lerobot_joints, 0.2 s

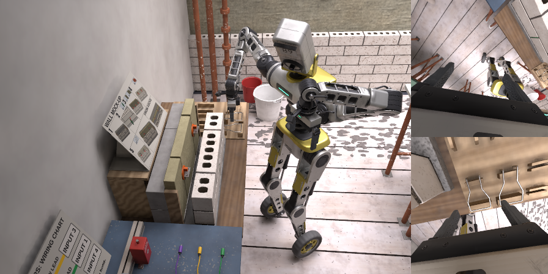R joints 61 107 -109 136 -122 52 -108, 170 -386 138, 0 0 -100, -55 -83 0, 94. L joints 13 127 19 110 137 -103 28, 279 336 559, 0 0 -100, 0 -100 0, 110. Torso joints 477. Base. Camera 986 1093 1470, -29 -69 -66, -89 45 -8
{"right_j1.pos": 60.7, "right_j2.pos": 107.0, "right_j3.pos": -109.3, "right_j4.pos": 136.1, "right_j5.pos": -122.2, "right_j6.pos": 52.5, "right_j7.pos": -107.7, "right_grip.pos": 85, "left_j1.pos": 12.7, "left_j2.pos": 127.3, "left_j3.pos": 18.9, "left_j4.pos": 110.2, "left_j5.pos": 137.1, "left_j6.pos": -103.0, "left_j7.pos": 28.2, "left_grip.pos": 100, "t1.pos": 476.8, "forward.pos": 0.0, "left.pos": 0.0, "turn_left.pos": 0.0}

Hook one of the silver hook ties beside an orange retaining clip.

{"right_j1.pos": 58.1, "right_j2.pos": 100.4, "right_j3.pos": -115.5, "right_j4.pos": 133.4, "right_j5.pos": -132.7, "right_j6.pos": 47.7, "right_j7.pos": -97.6, "right_grip.pos": 85, "left_j1.pos": 12.8, "left_j2.pos": 127.3, "left_j3.pos": 18.8, "left_j4.pos": 110.2, "left_j5.pos": 137.1, "left_j6.pos": -103.0, "left_j7.pos": 28.2, "left_grip.pos": 100, "t1.pos": 476.8, "forward.pos": 0.0, "left.pos": 0.0, "turn_left.pos": 0.0}
